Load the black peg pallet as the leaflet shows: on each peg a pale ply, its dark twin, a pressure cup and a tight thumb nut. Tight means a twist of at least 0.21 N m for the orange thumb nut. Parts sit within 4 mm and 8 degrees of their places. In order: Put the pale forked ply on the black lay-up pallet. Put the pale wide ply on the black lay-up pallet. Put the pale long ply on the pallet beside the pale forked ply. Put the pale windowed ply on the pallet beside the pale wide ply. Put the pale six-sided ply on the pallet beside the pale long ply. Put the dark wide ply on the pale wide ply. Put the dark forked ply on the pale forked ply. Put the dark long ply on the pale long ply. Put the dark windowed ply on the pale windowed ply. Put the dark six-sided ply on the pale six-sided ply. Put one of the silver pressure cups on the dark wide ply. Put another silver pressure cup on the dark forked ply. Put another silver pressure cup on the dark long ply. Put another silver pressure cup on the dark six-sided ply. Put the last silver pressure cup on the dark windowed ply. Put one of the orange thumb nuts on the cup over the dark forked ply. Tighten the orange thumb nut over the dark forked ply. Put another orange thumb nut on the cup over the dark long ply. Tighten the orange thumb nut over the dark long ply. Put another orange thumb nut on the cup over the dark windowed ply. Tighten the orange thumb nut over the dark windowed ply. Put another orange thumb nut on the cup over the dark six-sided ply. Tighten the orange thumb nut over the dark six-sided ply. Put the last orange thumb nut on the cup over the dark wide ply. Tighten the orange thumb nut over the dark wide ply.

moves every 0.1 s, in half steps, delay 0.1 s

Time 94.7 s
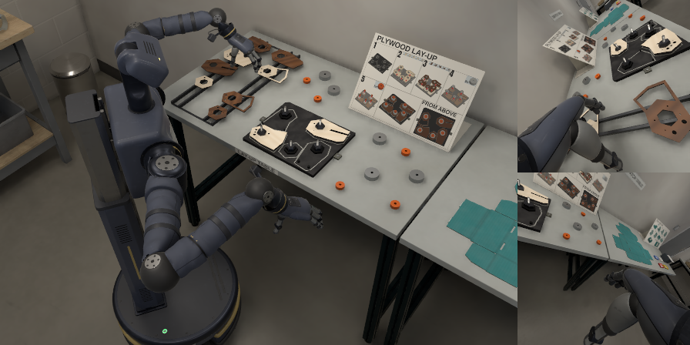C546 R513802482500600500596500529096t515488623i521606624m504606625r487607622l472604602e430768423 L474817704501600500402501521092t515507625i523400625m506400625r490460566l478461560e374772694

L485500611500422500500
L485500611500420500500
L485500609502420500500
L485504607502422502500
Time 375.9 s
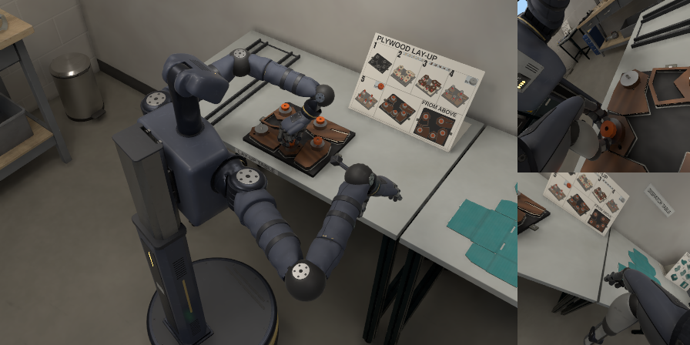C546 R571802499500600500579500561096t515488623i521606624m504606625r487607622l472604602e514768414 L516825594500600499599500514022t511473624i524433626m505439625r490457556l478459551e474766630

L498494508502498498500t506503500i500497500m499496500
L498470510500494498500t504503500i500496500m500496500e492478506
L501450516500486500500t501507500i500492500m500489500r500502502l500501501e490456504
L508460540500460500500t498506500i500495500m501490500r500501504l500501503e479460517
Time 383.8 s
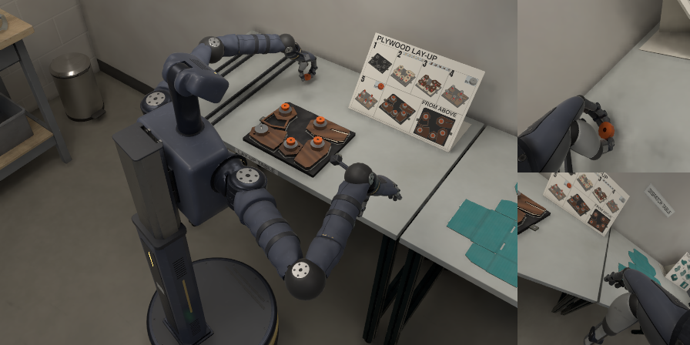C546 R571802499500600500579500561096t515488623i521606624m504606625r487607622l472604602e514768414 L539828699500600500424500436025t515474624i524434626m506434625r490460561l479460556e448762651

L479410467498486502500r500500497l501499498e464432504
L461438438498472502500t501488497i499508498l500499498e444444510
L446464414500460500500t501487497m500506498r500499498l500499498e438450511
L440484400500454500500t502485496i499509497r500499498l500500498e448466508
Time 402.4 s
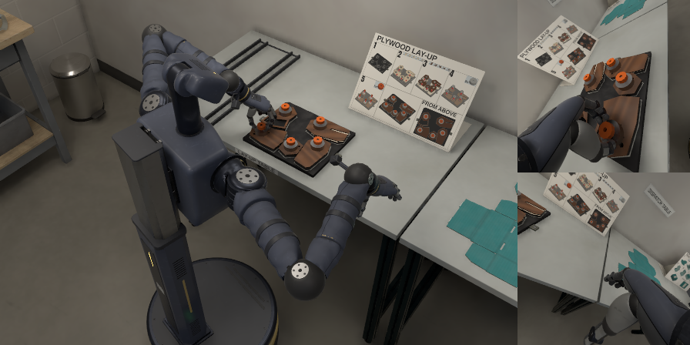C546 R571802499500600500579500561096t515488623i521606624m504606625r487607622l472604602e514767414 L490825617499600500402499478038t515479624i524427626m506427625r490460566l479461559e403758659

L502500500500398500500
L502500500500392500500e633484484
L502500500500390502500
L500500500502388502500e631484464
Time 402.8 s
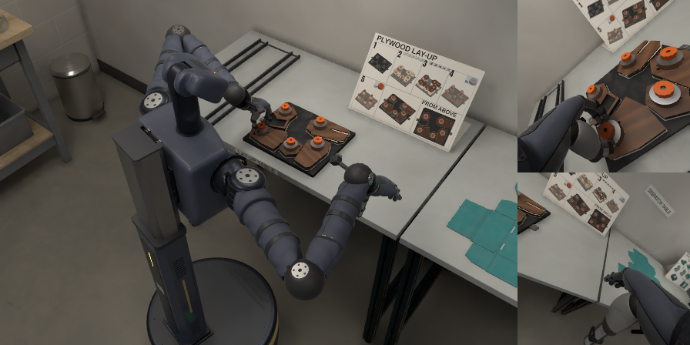C546 R571802499500600500579500561096t515488623i521606624m504606625r487607622l472604602e514768414 L490825617501600499448499415038t515479624i524427626m506427625r490460566l479461559e428757658

L498502498502388504500e618454451
L498500498500392504500e594430442
L498498498500404504500e568434445
L498498500500422502500e544452456
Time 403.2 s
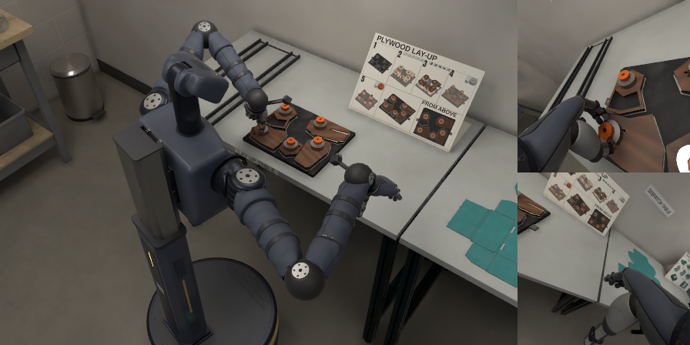C546 R571802499500600500579500561096t515488623i521606624m504606625r487607622l472604602e514767414 L490825617501600499525499403038t515479624i524427626m506427625r490460566l479461559e448746647

L500500502500456502500
hold
L498500500
hold
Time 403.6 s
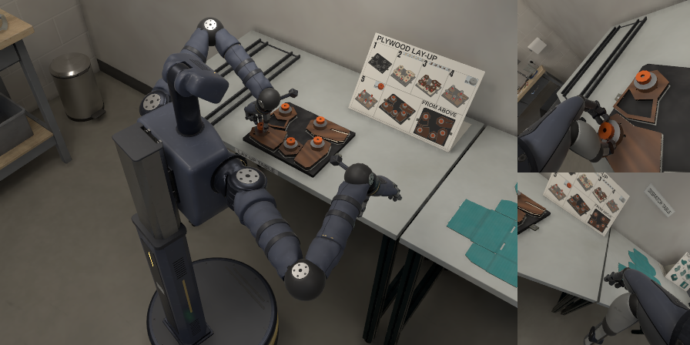C546 R571802499500600500579500561096t515488623i521606624m504606625r487607622l472604602e514768414 L490825617500600500543500410038t515479624i524427626m506427625r490460566l479461559e451743644

hold
Lt500499500i500502500m500501500
Lt500495500i500506500m500505500
L500500500502502500500
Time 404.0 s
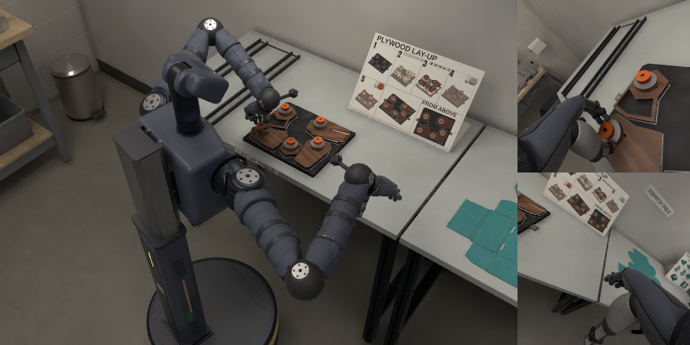C546 R571802499500600500579500561096t515488623i521606624m504606625r487607622l472604602e514768414 L490825617500600500543500410034t515478624i524429626m506429625r490460566l479461559e451743644

L500500500502504500500t500495500i499506500m500505500
L500500500500506500500t500501500i499506500m500505500
L498500502500508500500i500501500m500505500
L498500500500514500500t500496499i500503499m500501499
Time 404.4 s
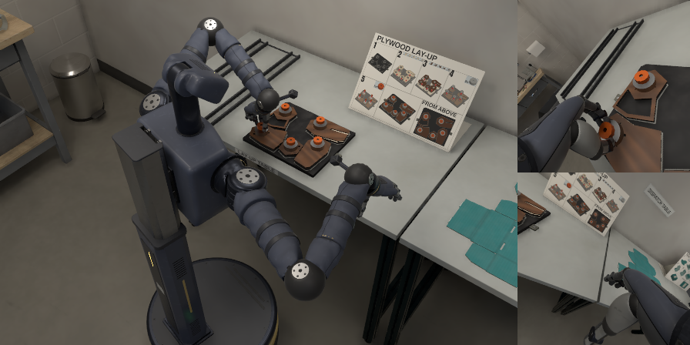C546 R571802499500600500579500561096t515488623i521606624m504606625r487607622l472604602e514768414 L490825617500600500539500408028t515477625i524434626m506434626r490460566l479461559e451743644

L500500498500530500500t500488497i499505498m500502498r500500498l500500499
L500500500500548500500t501485497i499507498m500503498r500500497l501500497e478488507
L500500500498574500500t500487497
L500498500498598500500r500500497l501499497e433488529
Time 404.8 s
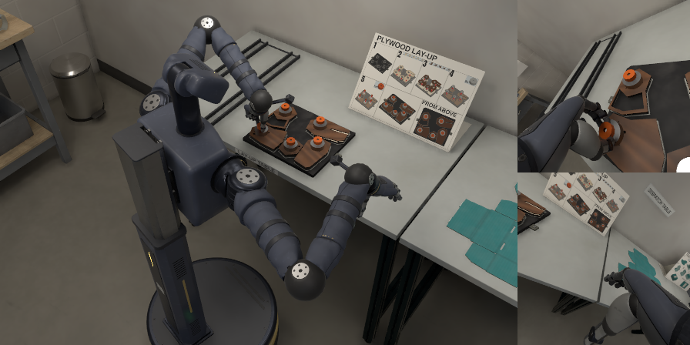C546 R571802498500600500579500561096t515488623i521606624m504606625r487607622l472604602e514768414 L490825617499600500502500400025t516474624i524434625m506434625r490460563l479461557e445741646

L500500502500608498500i499507498m500504499r500500497
L500500502500608498500t500486497i499508498m500505499l500500498e394504539
L500498500500608500500t501484496i499509498m500506498r500500497l500500498
L500500500500606500500t501483496l500500498e373522529
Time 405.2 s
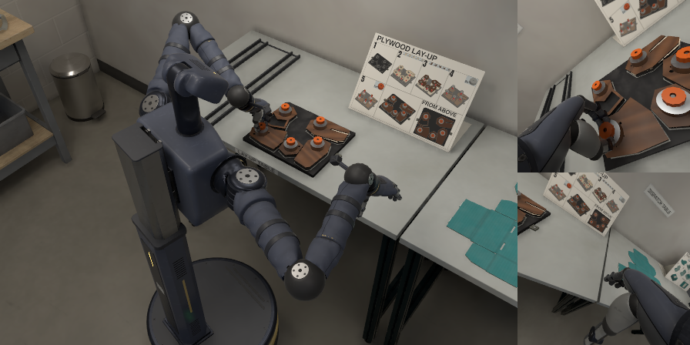C546 R571802499500600500579500561096t515488623i521606624m504606625r487607622l472604602e514768414 L490825617499600500435499424024t516474624i524435625m506435625r491460561l479460554e430741652

L500500500500600498500r499499497l500499498
L500500500498592498500l500499498e408512506
L500500500498578500500e444488494
L500500500498560500500r500499499l500499499e474476489
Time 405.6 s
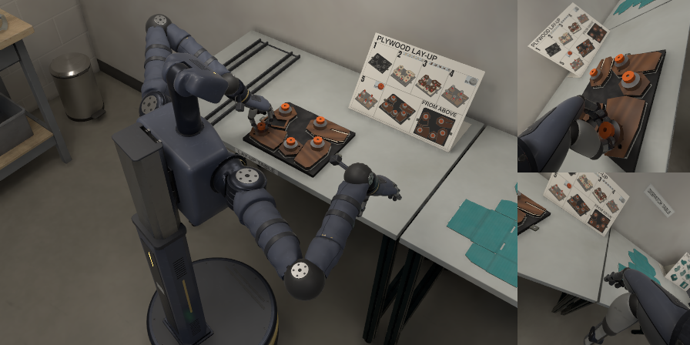C546 R571802499500600500579500561096t515488623i521606624m504606625r487607622l472604602e514768414 L490825617499600500401499487024t516473624i524434626m506434625r490459557l479459552e406744656

L500500500498550500500
L500500500500546500500t500487496i498508497m500505498r500499499
L500500500500546498500t500489497i498507498m500504499r500499499e502492496
L502500500500546498500i499507498e492528510
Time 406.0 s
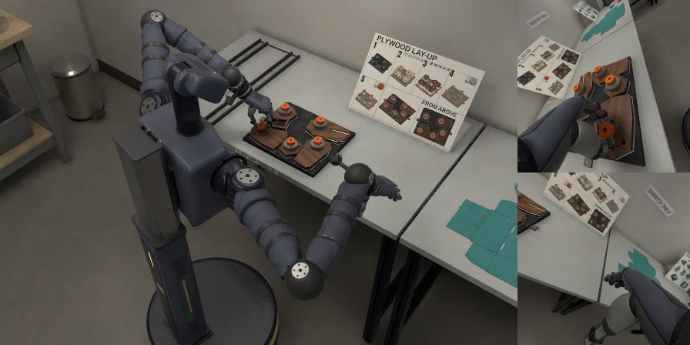C546 R571802499500600500579500561096t515488623i521606624m504606625r487607622l472604602e514768414 L490825616499600500403499525024t515474624i524435625m506434625r490458556l478459551e403739653

L502500500500548500500r500499499e489560522
L500500500500552500500t500486496e491572524
L500500500500552500500t500484496i499508498m500505498e499564520
L500500500500564500500e515564517
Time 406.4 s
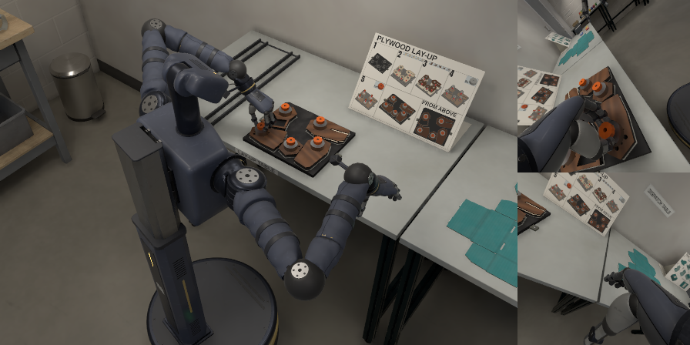C546 R571802499500600500579500561096t515488623i521606624m504606625r487607622l472604602e514767414 L490825616500600500422500563024t515474624i524435625m506435625r490457556l478458551e402752658

L500500500500584500500t500483496i498509498m500506498
L500500500500600500500
L500500500500608500500i498510497
L500500500500610500500e596510494
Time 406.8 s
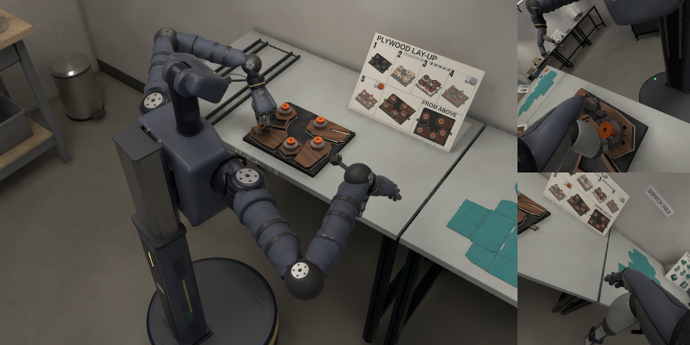C546 R571802499500600500579500561096t515488623i521606624m504606625r487607622l472604602e514767414 L490825617500600500483500598024t515473624i524434626m505434625r490457556l478458551e415761660

L500500500500610500500
L500500498502610500500e597498480
L500500500502610500500
L500500500502610500500e587482468
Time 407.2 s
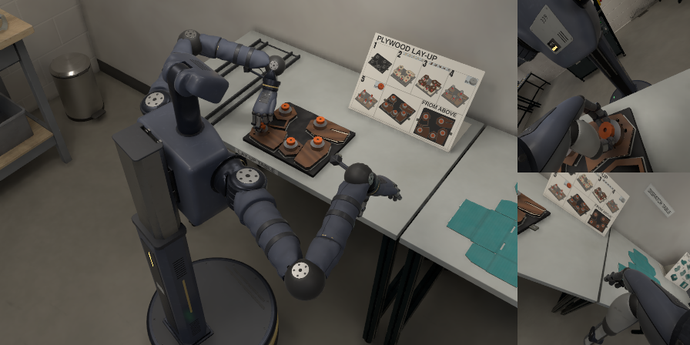C546 R571802499500600500579500561096t515488623i521606624m504606625r487607622l472604602e514768414 L490825617501600499553500585024t515474624i524435626m505435625r490457556l478458551e431762658

L500500500502608500500
L500500500504608500500e565482467
L500500500504610500500e553472468
L500500500504604500500e543462468
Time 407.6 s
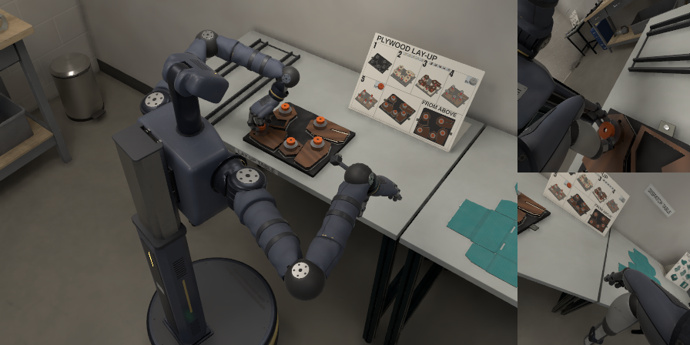C546 R571802499500600500579500561096t515488623i521606624m504606625r487607622l472604602e514767414 L490825617500600499598500519024t516474624i524435626m505435625r490457556l478458551e446759652

L500500500504590500500
L498500500502566500500e511478487
L498500500502532500500
L500500500502510500500
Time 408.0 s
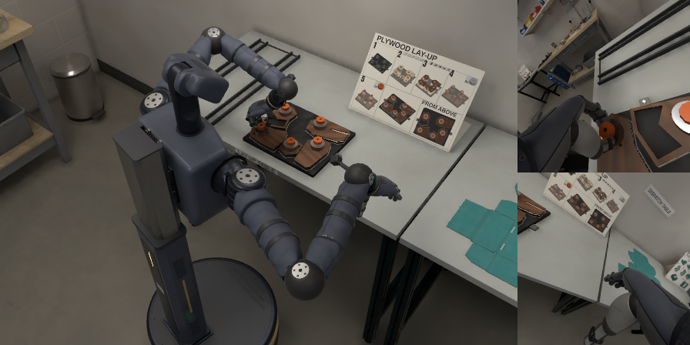C546 R571802499500600500579500561096t515488623i521606624m504606625r487607622l472604602e514768414 L490825616500600499592500461024t516474624i524435626m506435625r490457556l478458551e453753647

hold
hold
L498500500502498498500t499491498i499505499m500503499
L498498500502492498500t500499500i500501500m500501500
